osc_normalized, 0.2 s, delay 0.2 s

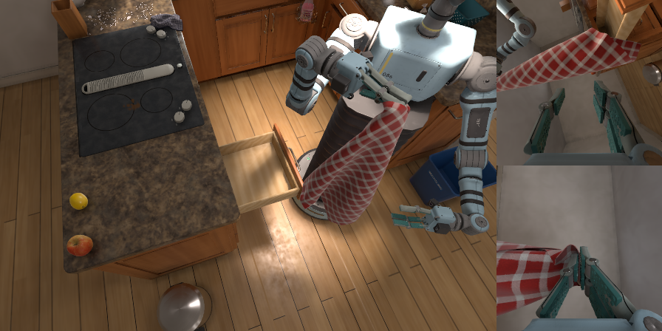R 454 -47 1519, 33 94 8, -3 -8 100, 2. L 464 186 1080, 31 -95 -1, 33 11 -94, 50. Camera 923 -159 1970, -39 -20 -90, -45 89 0

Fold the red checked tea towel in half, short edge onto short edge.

[0.000, 0.000, 0.000, 0.000, 0.000, 0.000, 1.00, 0.000, 0.000, 0.000, 0.000, 0.000, 0.000, 0.17]
